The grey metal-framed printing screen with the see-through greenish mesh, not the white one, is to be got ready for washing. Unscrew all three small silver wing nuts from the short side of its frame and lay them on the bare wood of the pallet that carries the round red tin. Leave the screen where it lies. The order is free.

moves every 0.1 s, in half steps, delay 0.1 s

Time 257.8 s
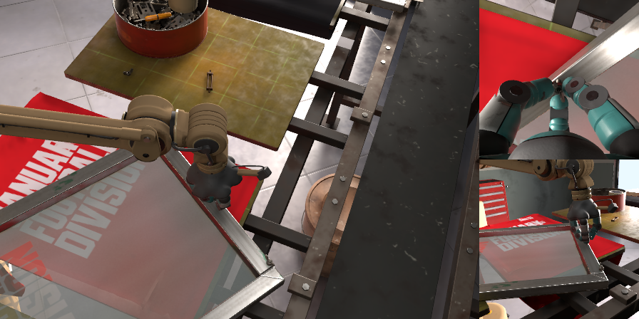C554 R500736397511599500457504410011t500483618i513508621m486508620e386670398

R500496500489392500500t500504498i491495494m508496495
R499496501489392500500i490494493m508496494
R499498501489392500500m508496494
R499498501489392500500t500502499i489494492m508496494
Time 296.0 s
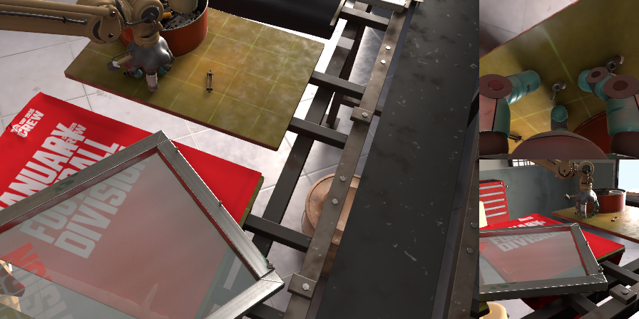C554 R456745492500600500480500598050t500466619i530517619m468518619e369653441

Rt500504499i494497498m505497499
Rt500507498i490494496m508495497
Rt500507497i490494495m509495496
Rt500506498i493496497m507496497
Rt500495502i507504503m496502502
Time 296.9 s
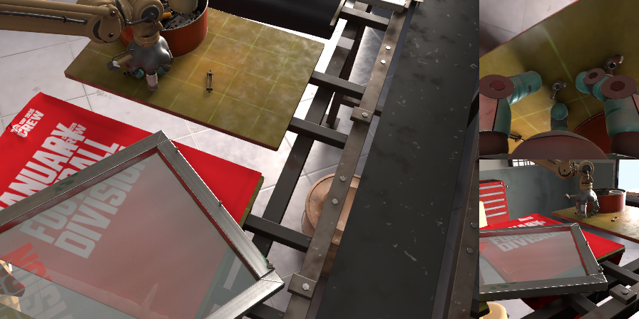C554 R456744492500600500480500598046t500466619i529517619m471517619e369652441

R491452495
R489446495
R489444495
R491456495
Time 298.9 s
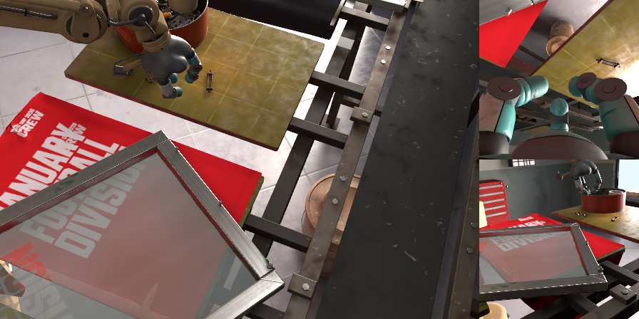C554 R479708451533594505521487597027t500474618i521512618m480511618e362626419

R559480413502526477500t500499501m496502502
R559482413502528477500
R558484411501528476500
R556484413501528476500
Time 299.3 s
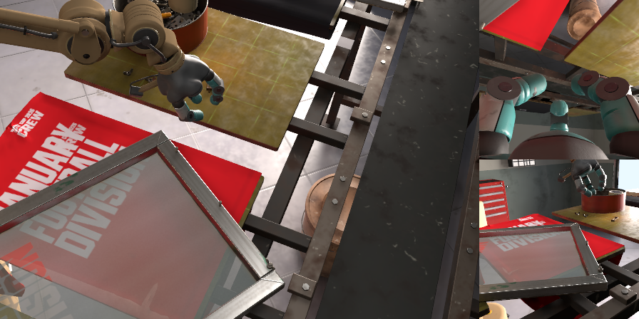C554 R493704430550586498539480590033t500473619i523513619m477513620e364627412

R555484411500528477500
R555486411500528477500
R552488408497530477500
R548488410497530477500
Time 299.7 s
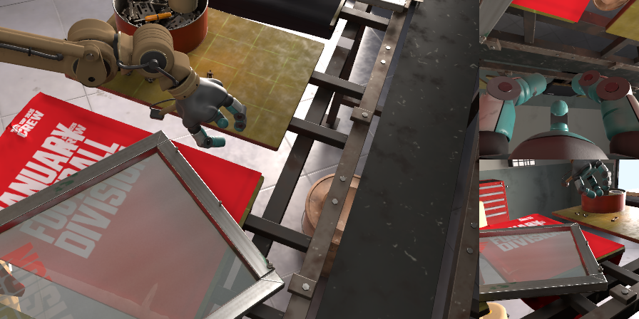C554 R505701411562577486553472580034t500473619i524514619m476514620e368630407

R545488413495530479500
R542490413497532480500
R538494414495532482500
R534496416494532483500
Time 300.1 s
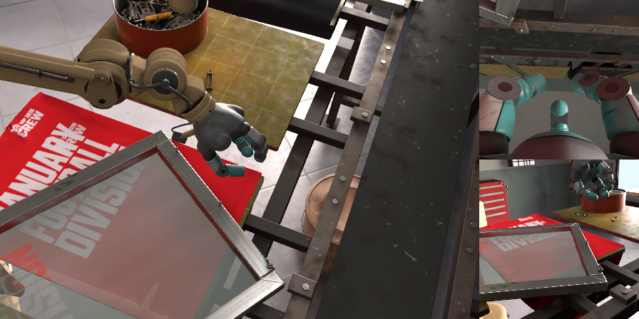C554 R514699392567568470565466568034t500473619i524514619m476514620e373637403

R532494417494534483500
R529496417494534483500
R528498416491534483500
R527498420491532486500
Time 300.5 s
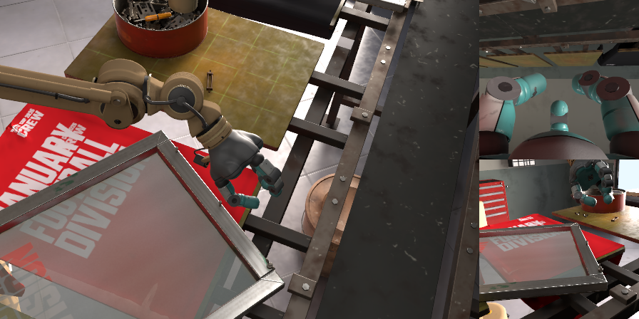C554 R521698374565559451575460552034t500473619i524514619m476514620e379647399

R520498439494526489500
R515498459498522487500
R507498481525534468500
R501500496553550445500
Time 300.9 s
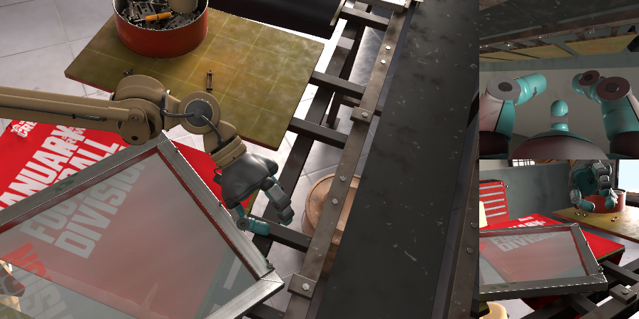C554 R524697364561553441578448534034t500473619i524514619m476514620e383658398

R499500499565558435500
R499498501568560432500
R500500500568560432500
R499500501568560432500
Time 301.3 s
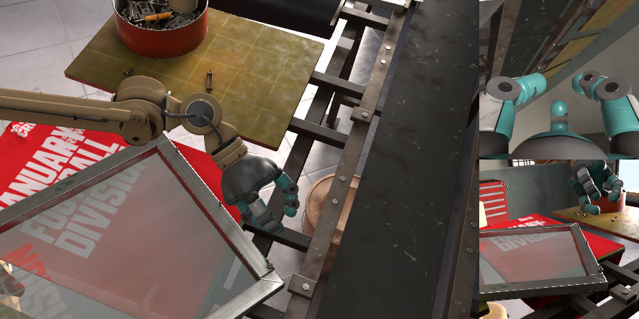C554 R524698364561553441544415470034t500473619i524514619m476514620e383658398

R499498499569560431500
R500498500569560431500
R500500500568560432500
R499500501564556436500
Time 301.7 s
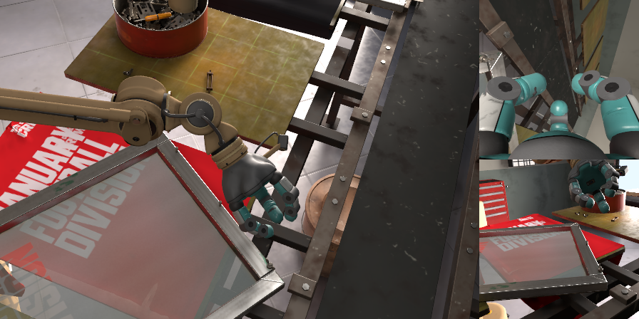C554 R524698364561553440480437425034t500473619i524514619m476514620e383659398

R497498500542534460500
hold
hold
R500500500500500500500
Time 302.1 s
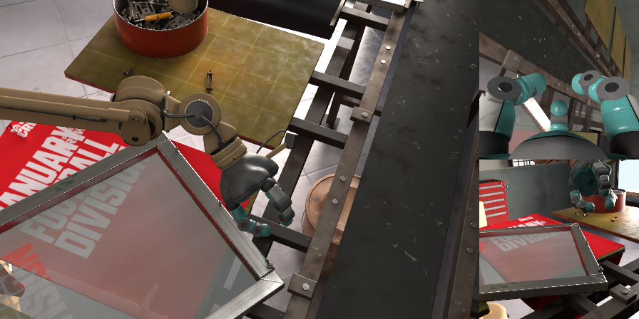C554 R524698364561553441459458419034t500473619i524514619m476514620e383658398

hold
hold
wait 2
R500502500
R500512500e501516501
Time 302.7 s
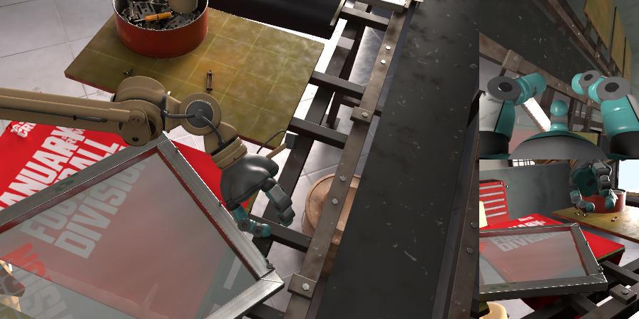C554 R524698364561553441459458419034t500473619i524514619m476514620e383658398

R500528500e500532500
R500542500e500544500
R500552500e500548500
R497550500e500546500
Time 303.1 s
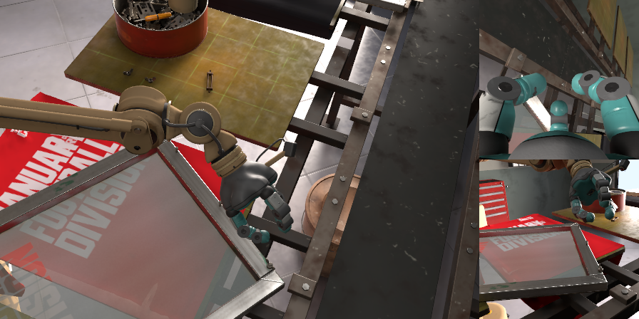C554 R524705364561553441459458419034t500473619i524514619m476514620e383663398

R497546500e500544500
R500544500e500548500
R500544500e501548501
R500544500e500546500
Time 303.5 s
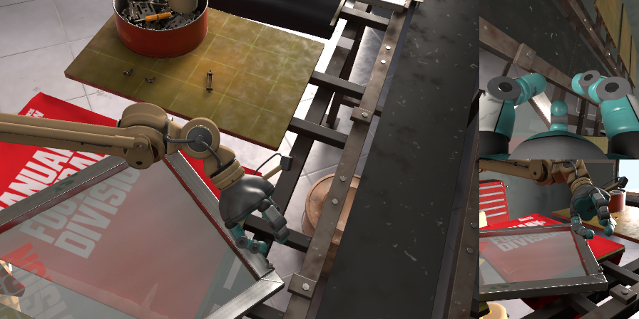C554 R524716364561553441459458419034t500473619i524514619m476514620e383676398

R499544499e500546500
R500542500e500546500
R500538500e500542500
R499526501e499536501
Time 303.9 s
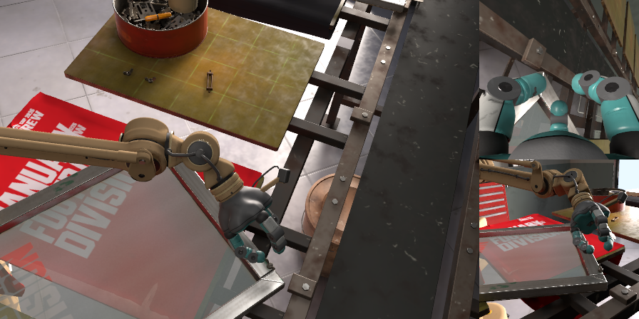C554 R524726364561553441459458419034t500473619i524514619m476514620e383685398

Re499518501
hold
R499498499
hold
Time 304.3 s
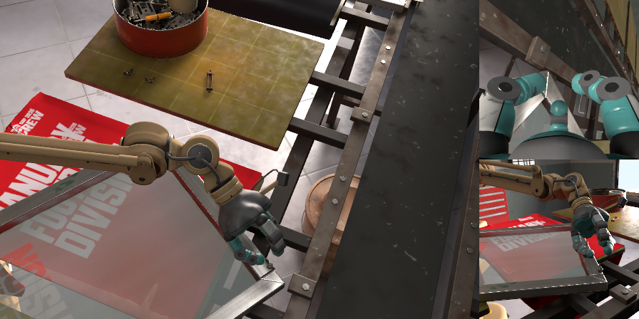C554 R524727365561553441459458419034t500473619i524514619m476514620e383687398

hold
R496508504t500501500i499500501m502499500
R492518509t500505500i497498501m505497500
R489522512i496498500
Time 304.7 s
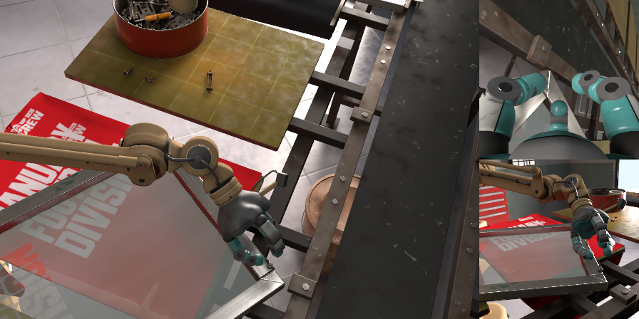C554 R523729365561553441459458419032t500474620i523514620m477513620e382686398

R487522510t500505500i495497500m505497500
R487520510t500505500i494497502m505497502
R490518510t500502499i496498498m504498498
R494512506t500501500i498499499m502499501
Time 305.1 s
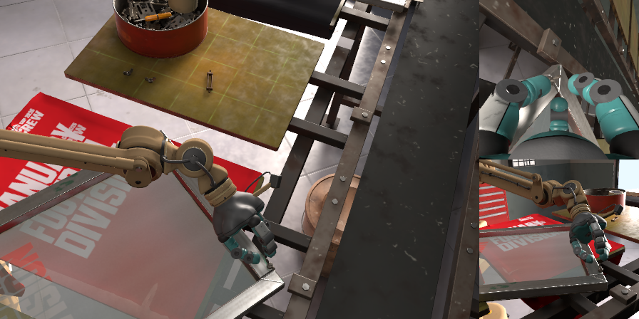C554 R521733368561553441459458419021t500479620i519511621m482510622e381684399

Rt500501500i497498501m502499501
Rm501499502
Rm501499501
R500500500
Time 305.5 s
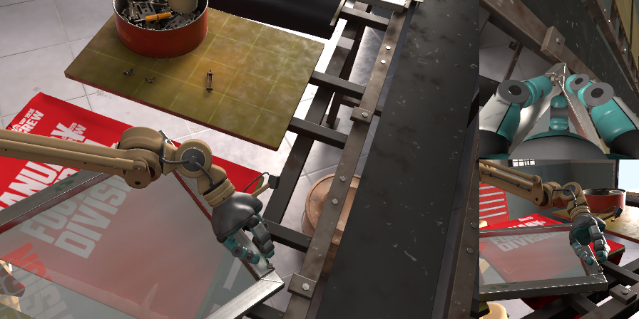C554 R521734368561553441459458419018t500480620i517510623m483510623e381684399

R503502497
R507506493
R510506490
R510506490
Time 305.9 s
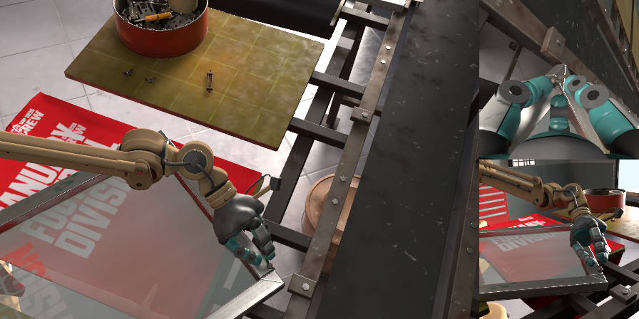C554 R522735367561553441459458419017t500480620i516509622m484509623e382687399

R508506491
R507506490499500501500
hold
R501500499500500500500
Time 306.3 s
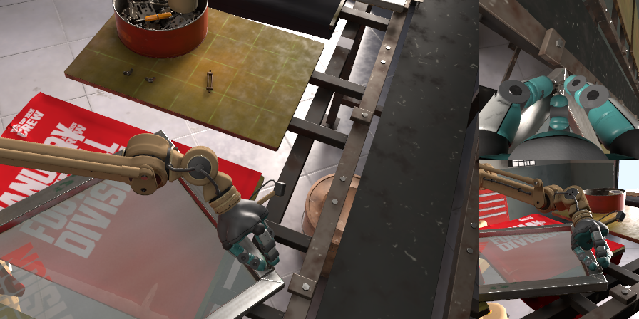C554 R524736365561553441459457420017t500480620i516509622m484509623e384690398

hold
hold
Rt500502500i499499500m501499500
Rt500505500i496498499m504498499
hold
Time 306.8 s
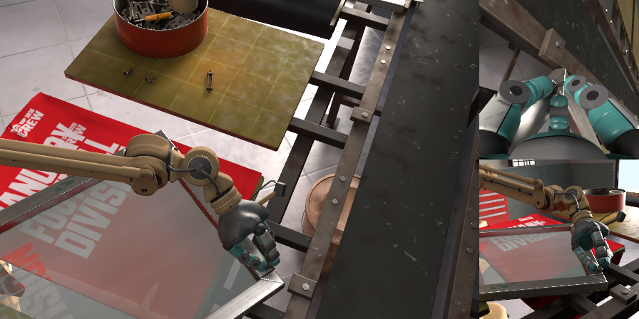C554 R524736365561553441459457419016t500481620i516509623m484509623e384691398

Rt500505500m504498498
Rt500505500
Rt500505500i498499499m502499499
Rt500505499i502501501m497502502
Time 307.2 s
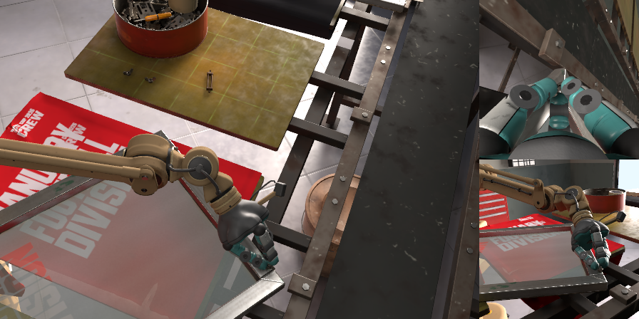C554 R524736365561553441459457419006t500487620i512507621m488507621e384691398

R500500500500498500500
R499498499499484501500t500504497i497498498m503498498
R496498496497470503500t500505496i493496496m508495495
R494498494496462504500t500503497i495497497m506497496
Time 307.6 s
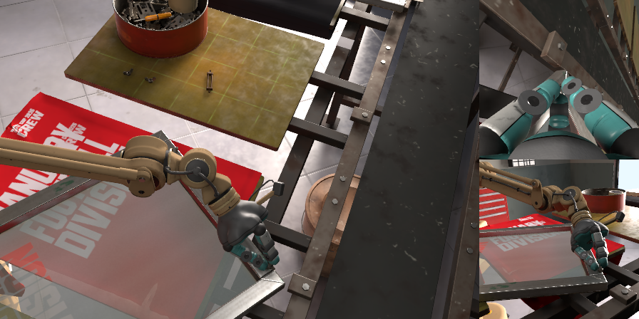C554 R524736365566553447468456416003t500489619i511506621m489507621e382685396

R496498493494460503500t500505497i496498497m504497497
R494498494494460503500t500507496i496498497
R494498494494460503500t500509495i496498497m504497497
R496498493494460503500i496498497m505497497
